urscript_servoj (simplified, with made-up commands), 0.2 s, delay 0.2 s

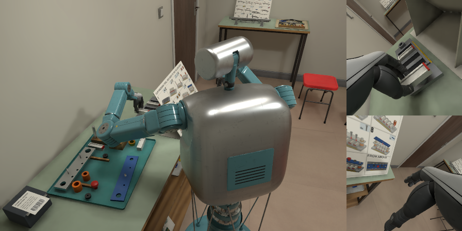R joints 55 27 -30 122 30 -112 42, 515 -180 153, 0 0 -100, 100 0 0, 96, tips 15 -12 123, 21 106 124, 4 106 125. L joints 50 53 -29 97 69 -71 -7, 562 313 84, 1 -2 -100, -85 53 -2, 19, tips 15 -31 124, 23 -65 126, 7 -65 125. Torso joints 254. Base. Camera -708 409 898, 80 -19 -57, -25 -97 -3
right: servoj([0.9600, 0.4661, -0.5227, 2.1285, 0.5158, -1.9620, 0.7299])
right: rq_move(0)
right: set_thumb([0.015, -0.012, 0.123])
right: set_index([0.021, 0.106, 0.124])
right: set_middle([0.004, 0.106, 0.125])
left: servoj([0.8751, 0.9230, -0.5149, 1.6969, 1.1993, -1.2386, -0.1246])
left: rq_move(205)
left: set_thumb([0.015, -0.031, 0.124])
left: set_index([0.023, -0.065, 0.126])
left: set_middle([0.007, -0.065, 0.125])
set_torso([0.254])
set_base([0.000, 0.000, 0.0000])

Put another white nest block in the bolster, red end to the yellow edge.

left: servoj([1.0108, 0.7185, -0.6072, 1.4533, 1.1308, -1.2222, -0.2424])
left: rq_move(243)
left: set_thumb([0.017, -0.047, 0.119])
left: set_index([0.023, -0.057, 0.123])
left: set_middle([0.006, -0.058, 0.123])
set_base([0.000, 0.000, 0.0002])
